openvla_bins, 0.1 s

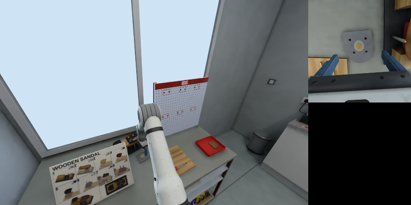R -101 406 900, -1 90 44, -56 -36 74, 106. Base. Camera 843, 0 -90 -43

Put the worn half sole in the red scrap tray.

128 134 131 128 128 128 255 128 128 128
